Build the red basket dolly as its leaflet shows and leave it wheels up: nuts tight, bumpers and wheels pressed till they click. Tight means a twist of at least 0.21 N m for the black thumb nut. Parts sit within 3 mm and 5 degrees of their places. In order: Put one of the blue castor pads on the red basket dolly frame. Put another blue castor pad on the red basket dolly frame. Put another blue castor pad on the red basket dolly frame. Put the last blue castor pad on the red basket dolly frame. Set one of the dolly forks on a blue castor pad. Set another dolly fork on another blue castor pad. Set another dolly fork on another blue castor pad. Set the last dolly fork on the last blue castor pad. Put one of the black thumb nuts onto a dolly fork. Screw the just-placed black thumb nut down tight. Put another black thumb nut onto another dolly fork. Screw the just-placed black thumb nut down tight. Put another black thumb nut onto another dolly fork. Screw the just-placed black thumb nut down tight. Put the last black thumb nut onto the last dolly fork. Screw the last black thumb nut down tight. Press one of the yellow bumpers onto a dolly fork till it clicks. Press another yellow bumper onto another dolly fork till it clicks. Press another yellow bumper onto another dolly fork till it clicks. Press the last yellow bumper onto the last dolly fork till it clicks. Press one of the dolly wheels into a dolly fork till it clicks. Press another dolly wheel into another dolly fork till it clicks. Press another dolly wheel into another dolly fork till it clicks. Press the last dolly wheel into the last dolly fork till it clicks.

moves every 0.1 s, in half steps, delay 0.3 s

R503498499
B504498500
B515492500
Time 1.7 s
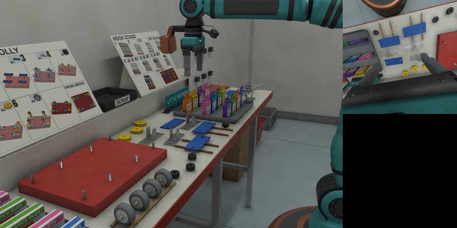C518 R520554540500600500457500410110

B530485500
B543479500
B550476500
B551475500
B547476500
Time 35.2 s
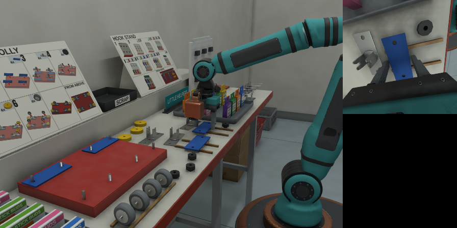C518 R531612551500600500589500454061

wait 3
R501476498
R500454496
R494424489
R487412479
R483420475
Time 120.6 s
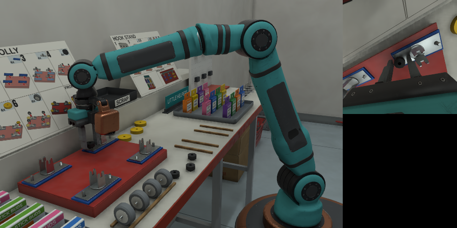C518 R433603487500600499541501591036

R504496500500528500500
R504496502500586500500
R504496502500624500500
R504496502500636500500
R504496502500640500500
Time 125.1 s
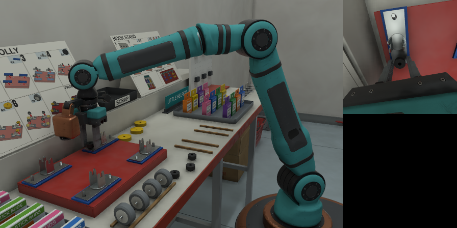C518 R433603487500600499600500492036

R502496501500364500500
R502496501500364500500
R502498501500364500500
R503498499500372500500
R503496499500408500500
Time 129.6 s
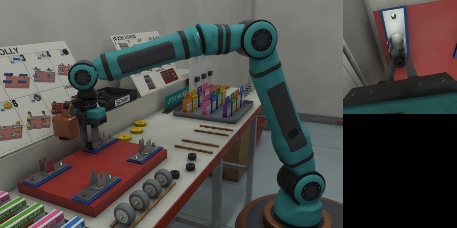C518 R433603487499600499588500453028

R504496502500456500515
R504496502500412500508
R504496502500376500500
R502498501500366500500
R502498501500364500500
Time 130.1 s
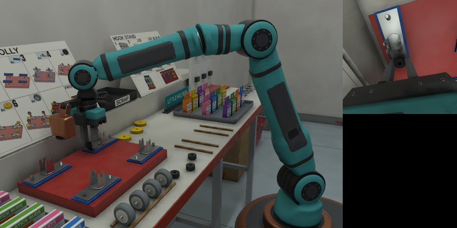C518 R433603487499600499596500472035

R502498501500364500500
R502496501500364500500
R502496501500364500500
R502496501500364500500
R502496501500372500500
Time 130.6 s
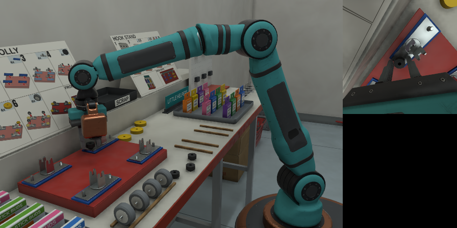C518 R433603487500600499581501559036

R502496501500408500500
R502496501500458500481
R503498499500528500500
R503498499500586500500
R502498501500622500500
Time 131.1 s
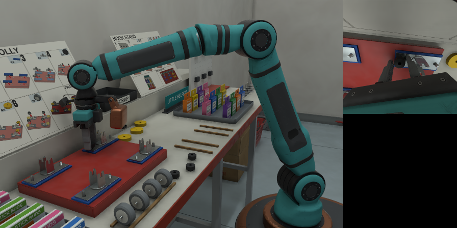C518 R433603487501600499504501600036

R504498502500634500500
R504498502501636498500
R504498502501638498500
R504498502501638498500
R502498501502636501500
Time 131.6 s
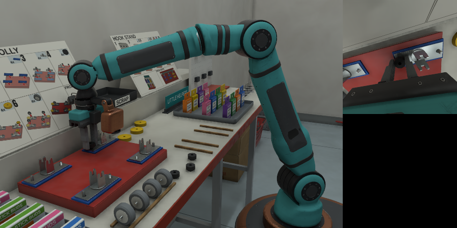C518 R433603487500600499574501567027

R504498502502636501500
R504498502502628501500
R504498502500592500500
R504498502500542500515
R504498502500470500510
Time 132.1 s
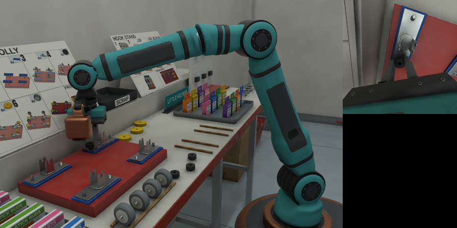C518 R433603487500600499598500481026

R502498501500414500500
R502496501500378500500
R502496501499366502500
R502496501499364502500
R502496501499364502500
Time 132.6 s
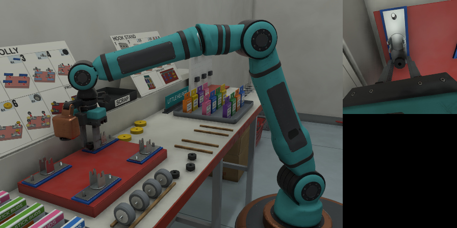C518 R433603487500600499598500482036

R502496501500364500500
R502498501500364500500
R504498502500364500500
R504498502500372500500
R504496502500408500500
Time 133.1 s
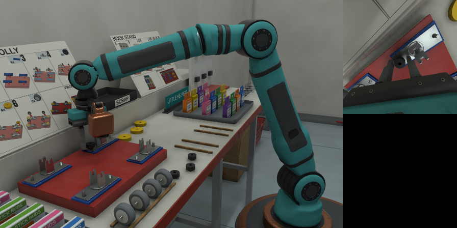C518 R433603487500600499567501575036

R502496501500456500481
R503496499500528500500
R503496499500586500500
R502496501503624499500
R502496501501636498500
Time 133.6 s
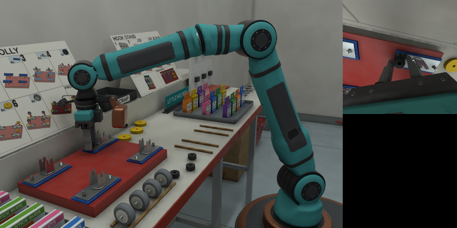C518 R433603487501600499503501600028

R502496501501636498500
R501496503500636500500
R501496503500636500500
R503496503501636498500
R503496503501636498500
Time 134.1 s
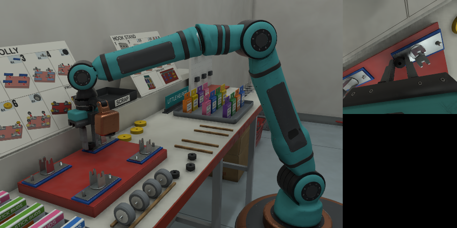C518 R433603487500600499581500559027

R503496503501630498500
R503496503501592498500
R504496502501542498515
R504496502500470500508
R504498502500414500500
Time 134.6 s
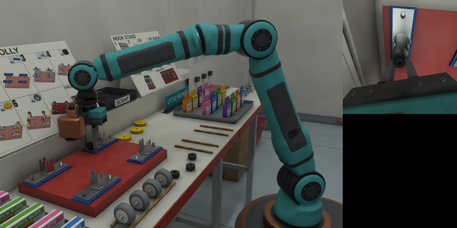C518 R433603487500600499591500458027

R502498501500378500500
R502498501500366500500
R502496501500364500500
R503496499499364502500
R502496501499364502500
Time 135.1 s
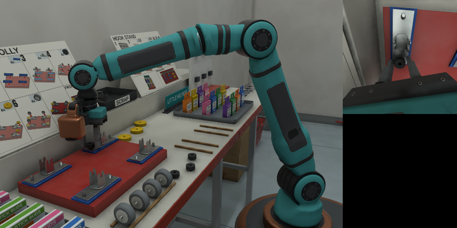C518 R433604487500600499599500512035

R502498501500364500500
R504498502500364500500
R504498502500372500500
R503496499500408500500
R502496501500456500481
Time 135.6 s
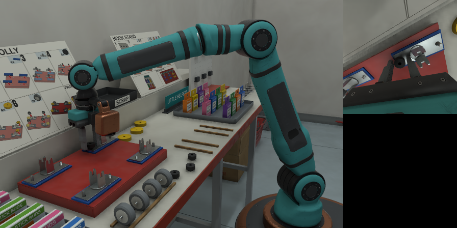C518 R433603487500600499550501587035

R502496501500528500500
R502496501500586500500
R502496501500624500500
R502496501500636500500
R502496501500636500500
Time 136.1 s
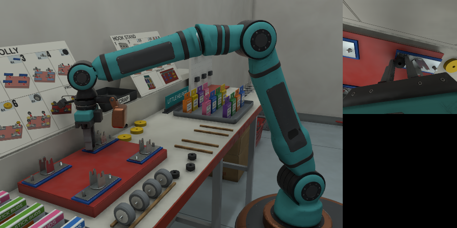C518 R433604487501600499514501599027

R502496501501636498500
R502496501501636498500
R504496502500636500500
R504496502502636501500
R503496503502630501500
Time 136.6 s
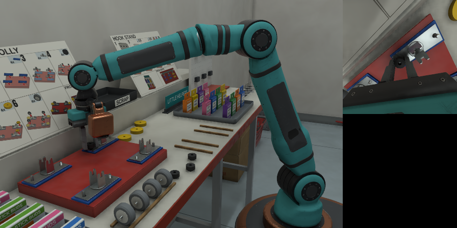C518 R433604487500600499595500532027

R504496502500592500500
hold
hold
hold
R502496501
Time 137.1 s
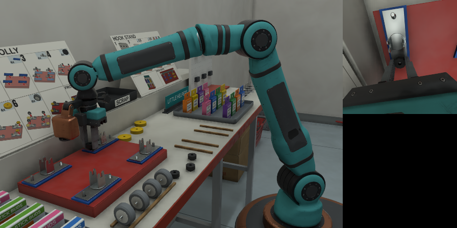C518 R433604487500600499588500453026

R502496501500492500515
R502496501500456500510
R502496501500412500500
R502498501500380500500
R502498501499368502500
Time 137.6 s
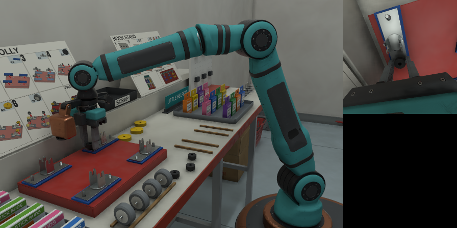C518 R433603487500600499591500459036

R502498501499366502500
R504496502500364500500
R504496502500364500500
R502496501500364500500
R502496501500364500500
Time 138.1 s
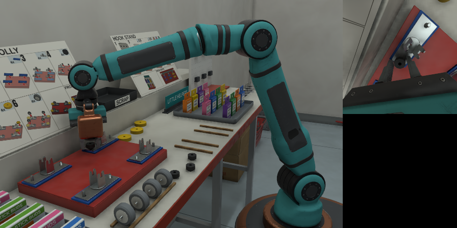C518 R433604487500600499586501551036

R502496501500372500500
R503498499500408500500
R503498499500458500481
R502498501500528500500
R502496501500586500500
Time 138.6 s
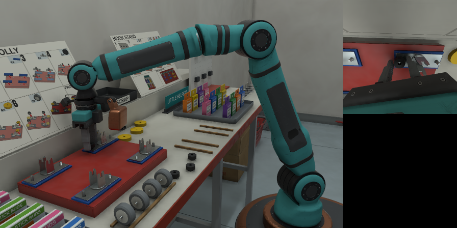C518 R433604487501600499504501600036

R502496501500622500500
R502496501500634500500
R502496501501636498500
R502496501501638498500
R504496502501638498500
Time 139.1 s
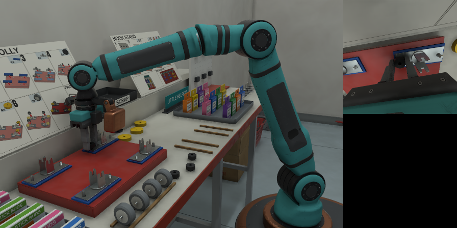C518 R433604487500600499566501575027

R504496502500636500500
R504496502501636498500
R504496502501628498500
R504496502501592498500
R504496502500544500514
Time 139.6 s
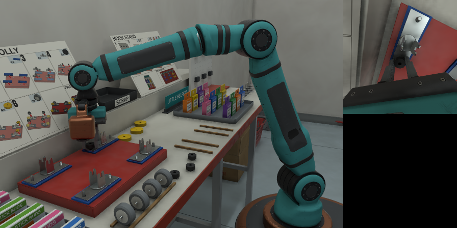C518 R433604487500600499600500491027

R504496502500482500508
R504496502500436500500
R502498501500406500500
R502498501500404500500
R502498501500428500500
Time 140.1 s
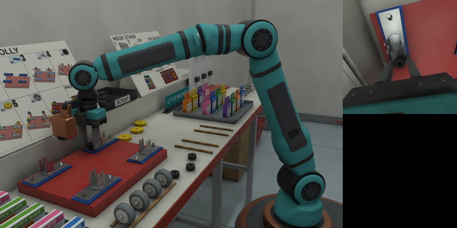C518 R433604487500600499594500467035

R502496501500466500481
R502496501500520500500
R502496501500566500500
R502496501500594500500
R502496501501598498500
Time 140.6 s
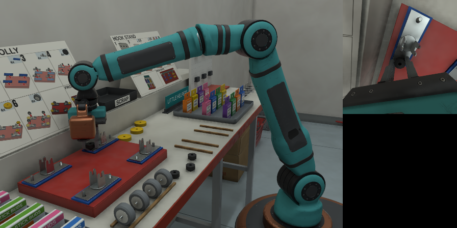C518 R433604487500600499600500509028

R502496501500570500500
R502498501500530500515
R502498501499474502510
R502498501499428502500
R504496502499398502500
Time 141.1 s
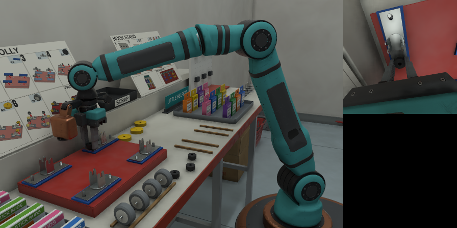C518 R433604487500600500589500455039

R504496502500388500500
R502496501500386500500
R503496499500386500500
R503496499500386500500
R502496501500386500500
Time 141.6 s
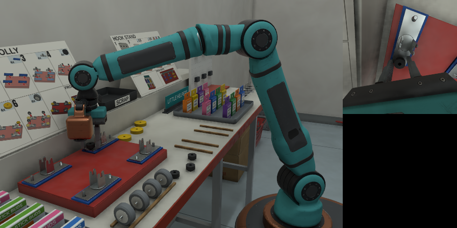C518 R433604487500600499596500529036

R502498501500386500500
R502498501500390500500
R504496502500422500500
R502496501500462500481
R502496501500518500500
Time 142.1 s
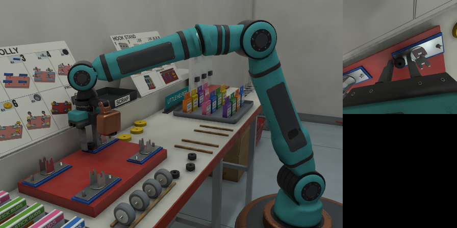C518 R433604487501600499541501591036

R502498501500558500500
R502498501500568500500
R502498501500554500500
R502498501500530500500
hold
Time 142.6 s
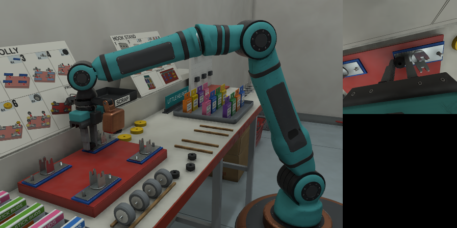C518 R433604487501600499554500584026

hold
hold
R504498502500534500500
R504498502500566500500
R504498502500590500500
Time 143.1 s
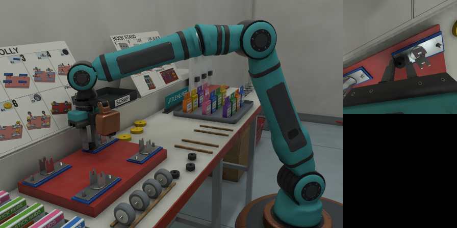C518 R433604487501600499564500577026

R502498501500596500500
R501498503500596500500
R502496501500592500500
R504496502500574500500
R503496499502554501500
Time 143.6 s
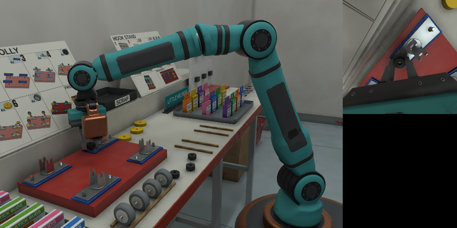C518 R433604487501600499595500531028

R502496501501530503500
hold
hold
hold
R502496501500542500500
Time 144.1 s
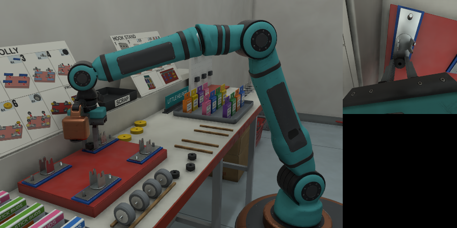C518 R433604487500600500600500493026

R502496501500580500500
R502496501500588500500
R502496501500566500500
R502496501499534502500
hold
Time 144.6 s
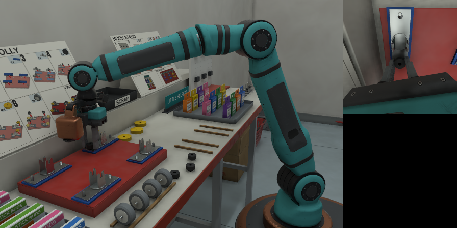C518 R433604487500600500592500462028

hold
hold
R504498502500502500514
R504498502500502500509
hold
R502496501
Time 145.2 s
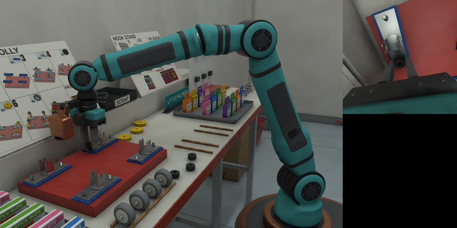C518 R433604487500600499586500449028

R502492501
R502470501
R504444500
R511410500
R524394500
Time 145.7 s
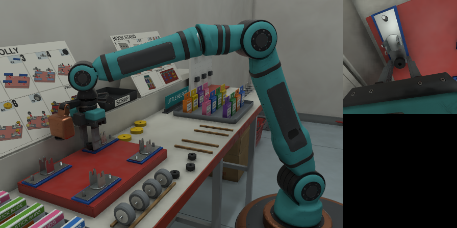C518 R433603487500600500586500448037

R560414498
R598448495500500500505
R627482495
R636500494
R638510495
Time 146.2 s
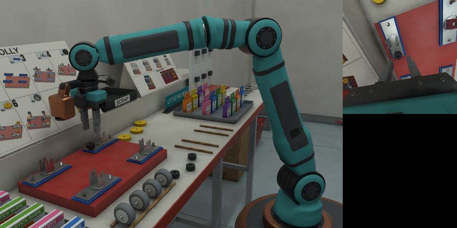C518 R441586487500600500586500448042

R636512494500498500500
R638510495
R638510495
R638510493
R638510495
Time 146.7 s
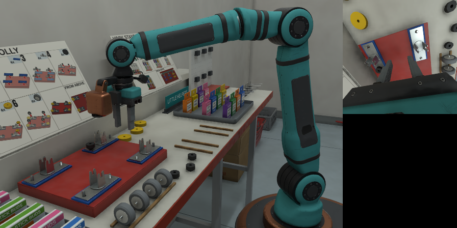C518 R467587485499600500586500449042

R636510494
R634514493
R627530495500498500500
R611546496
R575556498
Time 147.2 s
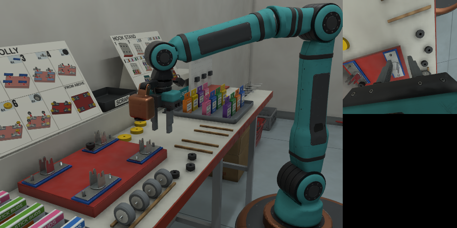C518 R499591484499600500586501449042

R539556500
R513538499
hold
R503502499
hold
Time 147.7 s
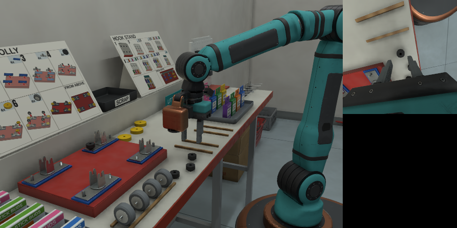C518 R514601483499600500586501450042

R502498501
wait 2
R502512501
R502528501
R503542499501500498500
R501546498
R503540499
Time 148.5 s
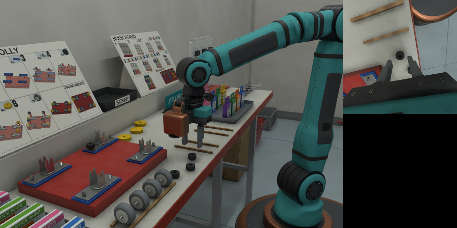C518 R515603483499600500586501450042

R502528501
R504514502
hold
R502500501
hold
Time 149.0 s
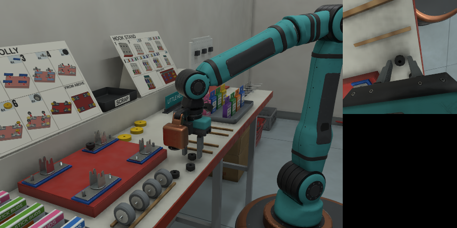C518 R514612483500600500586500450042

R502498501500500500473
hold
hold
hold
hold
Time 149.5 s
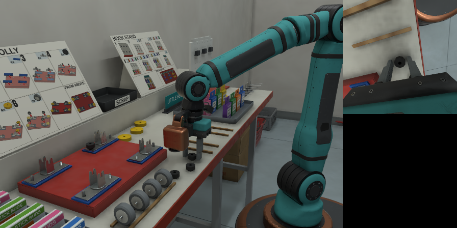C518 R515612483500600500586500450028

hold
R502478501499498502500
R500456500499496502500
R500426500500490500500
R498412499500486500500
R495418498500486500500
R493438497500488500500
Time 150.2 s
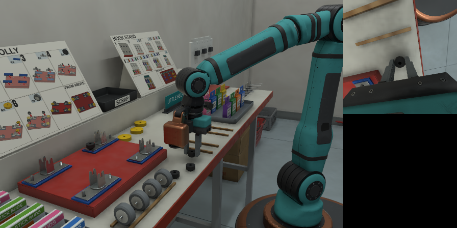C518 R514607483500600500588500452027

R495466498
hold
R500494500
hold
hold
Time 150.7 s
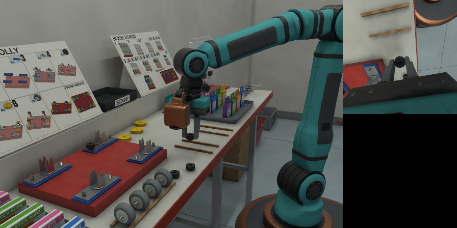C518 R513595483500600500591500459027

R488478497500494500500
R470458493500488500500
R437444485500478500500
R408446477500474500500
R386462472500472500500
R375480467500472500500
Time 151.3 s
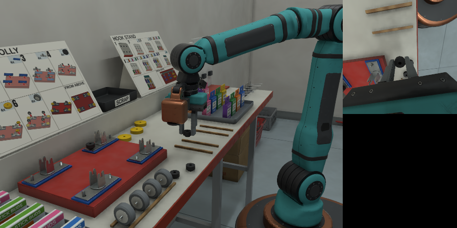C518 R508589482500600500594500465027

R372498468500474500500
R372508468499476502500
R372512468499478502500
R374512469499478502500
R372512468500478500500
